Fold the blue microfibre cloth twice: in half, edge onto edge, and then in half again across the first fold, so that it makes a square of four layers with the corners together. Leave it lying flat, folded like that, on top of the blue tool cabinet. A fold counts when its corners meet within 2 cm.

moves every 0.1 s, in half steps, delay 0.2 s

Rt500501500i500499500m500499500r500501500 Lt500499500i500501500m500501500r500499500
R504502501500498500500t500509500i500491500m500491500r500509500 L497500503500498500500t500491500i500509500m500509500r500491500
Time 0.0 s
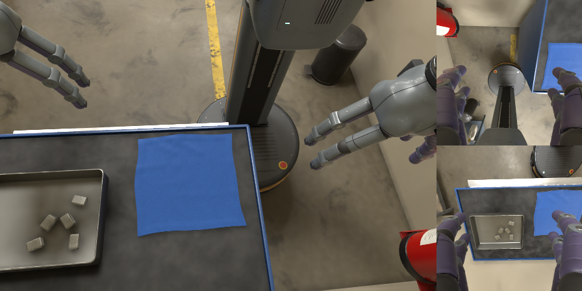C563 R431599325500600500600500509151t522413676i522587676m478587676r478413676e437554429 L573603306500600500400500491151t522588676i522412676m478412676r478588676e663554360

R508504500500494500500t500512500i500488500m500488500r500512500 L490504505500494500500t500488500i500512500m500512500r500488500
R518510503499486498500t500511500i500489500m500489500r500511500 L480508513501486502500t500489500i500511500m500511500r500489500
R530516505497480497500t500507499i500490499m500490499r500510499 L467512522503480503500t500493500i500511500m500511500r500489500
R538522505497474497500t500505500i500489500m500489500r500511500 L454516528503474505500t500495500i500511500m500511500r500489500
R544526507497468495500t500505500i500489500m500489500r500511500 L447520532503468505500t500495500i500511500m500511500r500489500
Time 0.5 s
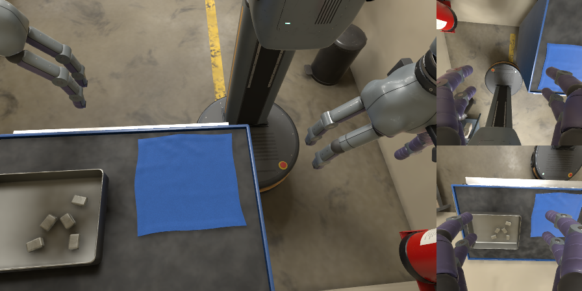C563 R435602325501600499598499519126t522427676i522572676m478572676r478428676e436556430 L568605309499600501402499481127t522573676i522427676m478427676r478573676e661554359

R546532507496466493500t500507500i500488500m500488500r500512500 L447524532505466506500t500494500i500511500m500511500r500489500
R546532505495464494500t500508500i500489500m500489500r500511500 L445526532505466506500t500493500i500511500m500511500r500489500
R546532507497464495500t500508500i500489500m500489500r500511500 L445526532505464506500t500492500i500511500m500511500r500489500
R546532507497466495500t500508500i500488500m500488500r500512500 L447526532505464506500t500491500i500511500m500511500r500489500e478492496
R543534508495466494500t500509500i500488500m500488500r500512500 L449526533504466507500t500491500i500512500m500512500r500488500e480492498
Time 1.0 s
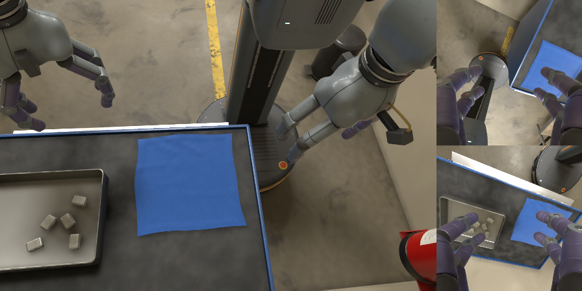C563 R447610327507600496587496549098t522438676i522555676m478555676r478445676e433562433 L553611318494600503413496451099t522563676i522445676m478445676r478555676e655554357

R541536508495466494500t500509500i500488500m500488500r500512500 L449526533504466507500t500491500i500512500m500512500r500488500
R539536509496466493500t500509500i500488500m500488500r500512500 L449528531505466506500t500491500i500512500m500512500r500488500
R537538509498466493500t500510500i500488500m500488500r500512500 L450530527503466505500t500491500i500512500m500512500r500488500
R536540506497466495500t500512500i500488500m500488500r500512500 L450534527503466505500t500489500i500512500m500512500r500488500
R535540508495464494500t500512500i500489500m500489500r500511500 L452534528504466507500t500488500i500512500m500512500r500488500
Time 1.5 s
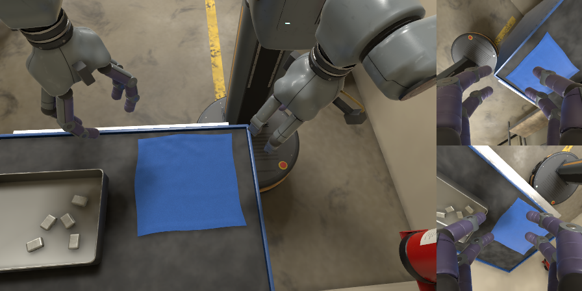C563 R459620329513599496566495575065t522452676i522537676m478537676r478463676e431568435 L539619327488599504434495425067t522548676i522463676m478463676r478538676e648552356

R531540509495464494500t500512500i500494500m500494500r500506500 L455536526504466507500t500488500i500506500m500506500r500494500
R529542508497466495500t500512500i500496500m500496500r500504500 L455536526504466507500t500487500i500504500m500504500r500495500
R527546508495466494500t500501499i500497499m500497499r500503499 L457540525505466506500t500498499i500503499m500503499r500497499
R523548507495466494500t500508498i500485496m500485496r500515496 L460544524505466506500t500492498i500515496m500515496r500485496
R521546508495466494500t500505500i500499500m500499500r500501500 L463546520502464507500t500495500i500501500m500501500r500499500e475492501
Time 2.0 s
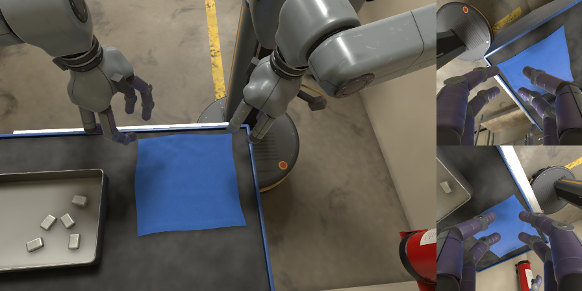C563 R468632331519598497537495593037t522469676i522526676m478526676r478474676e430572435 L526630334482598503463496407038t522531676i522474676m478474676r478526676e641552354

R519546508495466494500t500503501i500503501m500503501r500497501 L468550518502464507500t500491498i500509497m500509497r500491497e475492501
R514548508497466495500t500500501i500503501m500503501r500497501 L473554515505466506500t500484495i500517493m500517493r500483493e476498497
R510550507497466495500t500501501i500504501m500504501r500496501 L478558510505466506500t500500501i500495501m500495501r500506501
R507546506497468495500t500501500 L484554506503470505500i500488504m500488504r500512504
R503538505497474497500t500501500 L493546504503476505500
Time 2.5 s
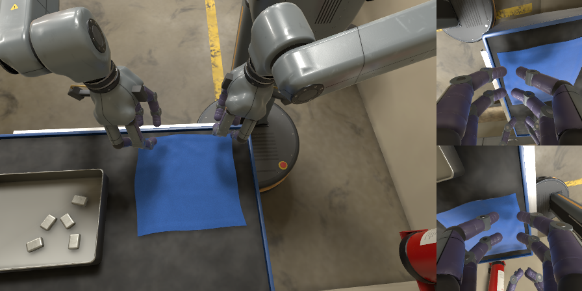C563 R472646333524597501504498600031t522473676i522523676m478523676r478477676e429575434 L517644338477597500496499400009t522517673i522489671m478489671r478511671e633551354

R501526504497482497500i500501500m500501500r500499500 L498532501501482504500
R501514502498490499500 L500520500501488504500
R502506501498496499500 L502510501
L502504499500498500500
R500500500500500500500
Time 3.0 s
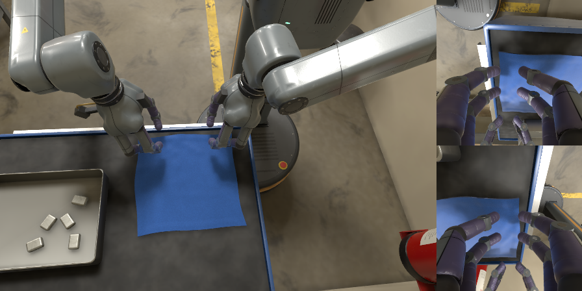C563 R473652334526597503489500599032t522474676i522526676m478526676r478474676e428576433 L515652339474597497511500401031t522525676i522475676m478475676r478525676e632552353

hold
hold
R500504500 L500504500
R502512501 L500512500
R502520501 L500518500
R502524501 L500522500
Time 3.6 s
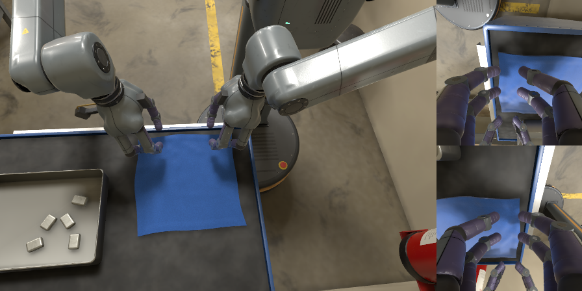C563 R473653334526597503489500599032t522474676i522526676m478526676r478474676e428576433 L515653338474597497511500401031t522525676i522475676m478475676r478525676e631552353

R502524501 L500524500
R500520500 L502520501
R500516500 L502516501
R500512500 L500512500
R502508501 L500508500
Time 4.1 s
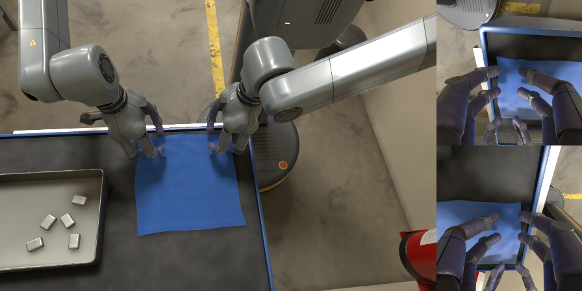C563 R473659334526597503489500599032t522474676i522526676m478526676r478474676e428576432 L515659338474597497511500401031t522525676i522475676m478475676r478525676e630554352

R500506500 L500506500
hold
hold
R500504500 Lt500501500
hold
